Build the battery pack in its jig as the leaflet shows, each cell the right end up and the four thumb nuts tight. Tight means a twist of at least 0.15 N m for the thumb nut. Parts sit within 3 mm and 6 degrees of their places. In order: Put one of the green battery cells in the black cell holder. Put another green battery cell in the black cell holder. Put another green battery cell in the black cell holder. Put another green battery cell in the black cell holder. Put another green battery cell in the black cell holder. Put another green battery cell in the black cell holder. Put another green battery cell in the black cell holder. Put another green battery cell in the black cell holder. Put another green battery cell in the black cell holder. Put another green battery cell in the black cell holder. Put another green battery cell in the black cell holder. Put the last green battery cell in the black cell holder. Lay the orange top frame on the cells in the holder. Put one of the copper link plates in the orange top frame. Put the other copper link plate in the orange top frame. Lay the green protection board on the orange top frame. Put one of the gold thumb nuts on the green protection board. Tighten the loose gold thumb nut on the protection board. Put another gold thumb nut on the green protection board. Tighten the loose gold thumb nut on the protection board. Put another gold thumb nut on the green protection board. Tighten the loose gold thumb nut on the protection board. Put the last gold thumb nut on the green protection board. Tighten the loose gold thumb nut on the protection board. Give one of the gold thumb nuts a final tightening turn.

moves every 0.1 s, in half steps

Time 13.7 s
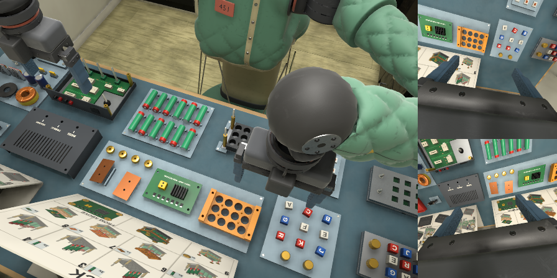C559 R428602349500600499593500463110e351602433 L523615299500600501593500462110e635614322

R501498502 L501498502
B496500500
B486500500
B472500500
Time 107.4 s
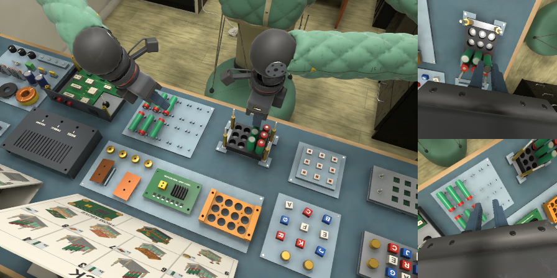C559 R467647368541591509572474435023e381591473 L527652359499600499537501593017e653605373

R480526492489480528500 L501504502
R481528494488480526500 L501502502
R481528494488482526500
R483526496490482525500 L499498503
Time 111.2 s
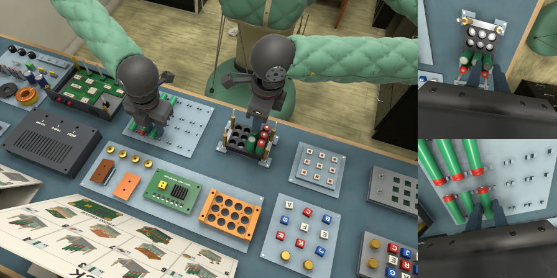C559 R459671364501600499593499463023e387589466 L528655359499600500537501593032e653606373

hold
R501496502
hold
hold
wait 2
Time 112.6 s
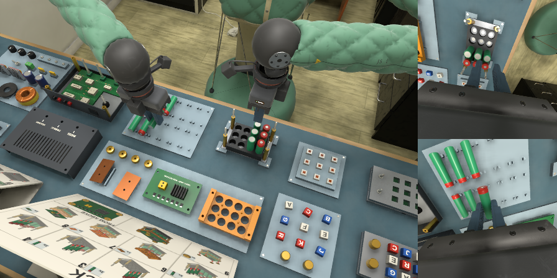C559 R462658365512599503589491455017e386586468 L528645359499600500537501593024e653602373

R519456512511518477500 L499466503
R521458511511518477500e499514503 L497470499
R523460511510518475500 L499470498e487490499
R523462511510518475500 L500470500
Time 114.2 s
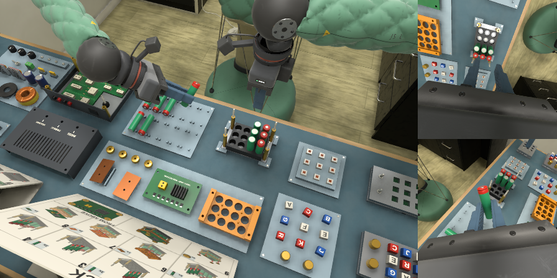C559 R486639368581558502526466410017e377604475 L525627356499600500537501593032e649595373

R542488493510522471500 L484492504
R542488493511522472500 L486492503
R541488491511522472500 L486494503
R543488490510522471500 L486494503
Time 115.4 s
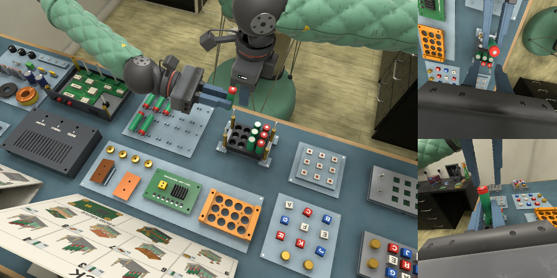C559 R511634361595510470471491405017e377628473 L518626357499600500537501593032e641592371

R528492489509516478500
R526492490508514482500
R524494491504510488500
R524496491500504496500
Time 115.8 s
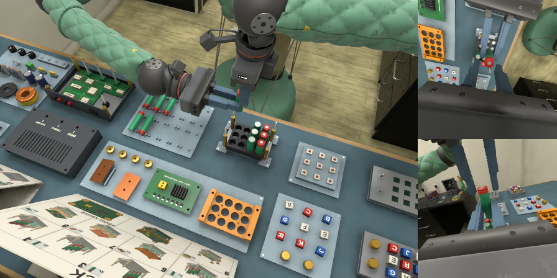C559 R516633358593501463463499407017e379636471 L518626357499600500537501593032e641592371

R521498494
R518496496
hold
hold
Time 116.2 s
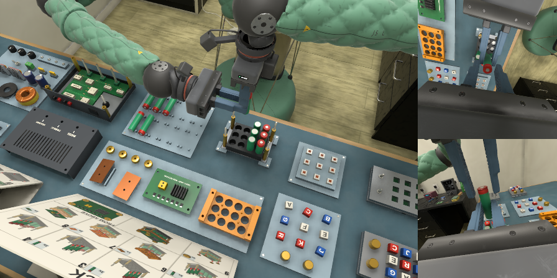C559 R519633357593501463463499407017e381636468 L518626357499600500537501593032e641592371

hold
L501496504
L501494502500500500468
L501494502
hold
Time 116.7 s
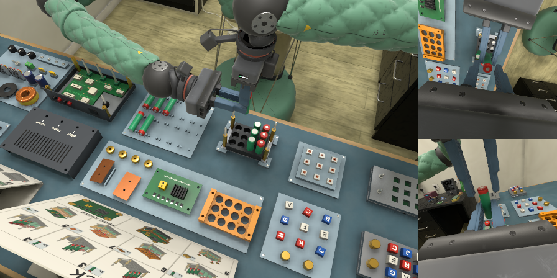C559 R519633357593501463463499407017e381636468 L518625357499600500537501593032e641592371

hold
L501496502
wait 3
R501498502500500500515
R501498502500500500506
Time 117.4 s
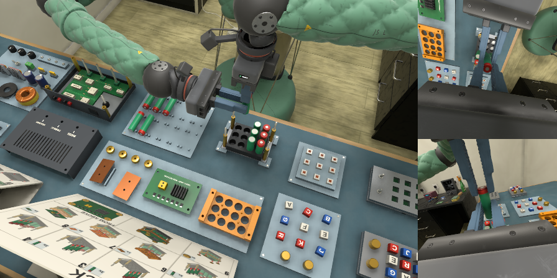C559 R519633357593501463463499407017e381636468 L518625357499600500537501593017e641592371

hold
R499496503
hold
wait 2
R494498507
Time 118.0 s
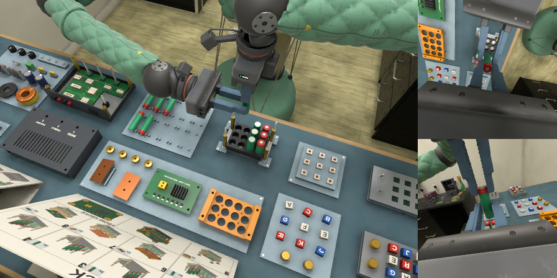C559 R519633357593501463463499407023e381636468 L518625357499600500537501593017e641592371

R485498510
R475496514e491506516 L500498500
R470496516498498501500 L499500496
R466496517496494508500 L498502490
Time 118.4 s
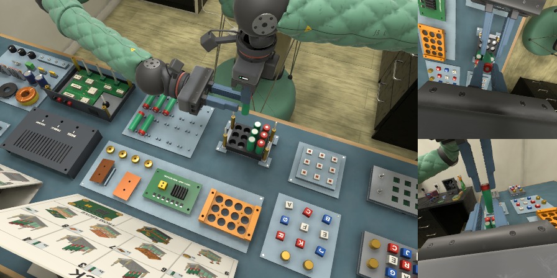C559 R513634360593501463463498407023e378636472 L518626356499600500537501593017e641592371

R464502518493488515500 L498506488
R462498518491486521500 L499504485
R458504520491484521500e490462512 L501506485
R455502521491482522500 L501506485
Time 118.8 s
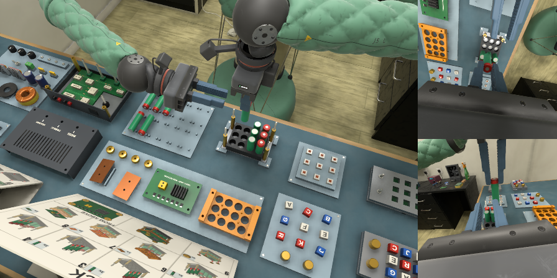C559 R505635363595512473474488404023e375628476 L518628352499600500537500593017e641593371

R453504522492482524500 L500508487
R448506521490482525500 L498506490
R445506523490480525500 L498508494
R442506522489480528500 L499512498
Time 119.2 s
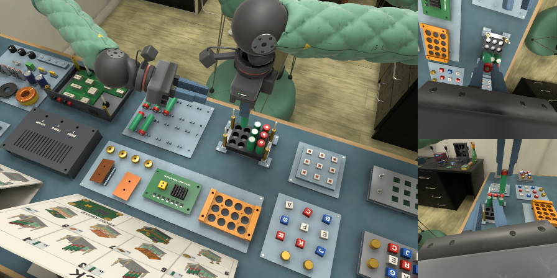C559 R494636367595528484490478403023e372621481 L517630350499600500537501593017e641594370

R439506521489480528500 L502518499
R439508521489478528500e500470504 L503520501
R441510520489478528500 L501522502e492512496
R441508520488478530500 L501526502
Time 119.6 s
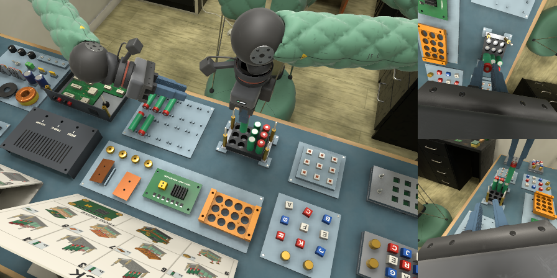C559 R481638371589545495510469405023e371613484 L517635350499600500537501593017e641597370

R443506519488478530500 L501526502
R441506518488478530500 L501534502
R444508517490478529500 L501532502
R445506514488478530500e507472491 L503532501
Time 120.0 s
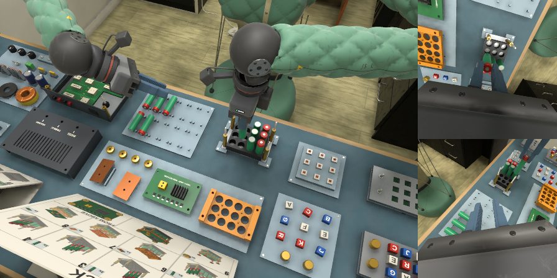C559 R468640374578563503532466412023e370608486 L517642350499600500537501593017e641599370

R451506512488478530500 L503528501
R457504510488478530500 L503526501
R459508509489476532500 L501526502
R467512504488478530500 L501522502
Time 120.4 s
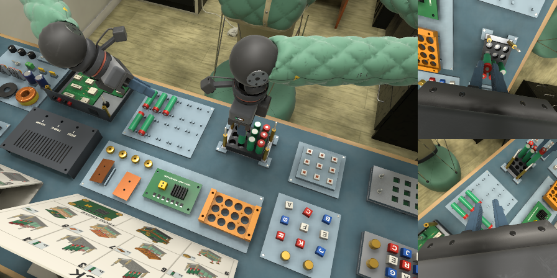C559 R459642375562578508552467422023e371601486 L517648350499600500537501593017e642602369

R475514501488478530500 L501518502
R478518498490478529500e517478472 L503512503
R477520496489478528500 L503508503
R477522496487480528500 L501504502
